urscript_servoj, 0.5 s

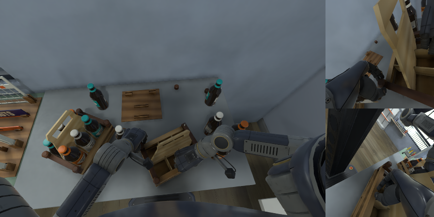R joints 76 58 -141 111 74 -40 -74, 211 -104 87, 10 5 -99, -36 93 1, 0, tips 15 37 124, 16 58 125, 6 44 74, -9 40 67, -21 39 59. L joints -41 -25 6 117 -5 -56 12, 308 67 111, 0 0 -100, -90 43 0, 23, tips 15 -25 125, 24 -63 126, 7 -63 126, -10 -40 66, -21 -39 60. Torso joints 750. Base. Head -6 60. Camera 97 -7 774, 50 -5 -87, -10 -99 0
servoj([1.3265, 1.0183, -2.4569, 1.9429, 1.2892, -0.7052, -1.2833]) # right
rq_move(255) # right
set_thumb([0.015, 0.037, 0.124]) # right
set_index([0.016, 0.058, 0.125]) # right
set_middle([0.006, 0.044, 0.074]) # right
set_ring([-0.009, 0.040, 0.067]) # right
set_little([-0.021, 0.039, 0.059]) # right
servoj([-0.7080, -0.4392, 0.1017, 2.0457, -0.0822, -0.9735, 0.2130]) # left
rq_move(195) # left
set_thumb([0.015, -0.025, 0.125]) # left
set_index([0.024, -0.063, 0.126]) # left
set_middle([0.007, -0.063, 0.126]) # left
set_ring([-0.010, -0.040, 0.066]) # left
set_little([-0.021, -0.039, 0.060]) # left
set_torso([0.750])
set_base([0.000, 0.000, 0.0000])
set_head([-0.1003, 1.0496])

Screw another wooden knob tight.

servoj([1.3248, 1.0102, -2.4659, 1.9170, 1.2902, -0.6993, -1.2997]) # right
rq_move(247) # right
set_thumb([0.017, 0.034, 0.125]) # right
set_index([0.015, 0.060, 0.126]) # right
servoj([-0.7320, -0.4377, 0.1435, 2.0445, -0.0108, -0.9711, 0.1225]) # left
rq_move(246) # left
set_thumb([0.019, -0.061, 0.110]) # left
set_index([0.021, -0.046, 0.119]) # left
set_middle([0.005, -0.048, 0.117]) # left
set_ring([-0.010, -0.040, 0.060]) # left
set_little([-0.020, -0.039, 0.054]) # left
set_head([-0.1016, 1.0489])
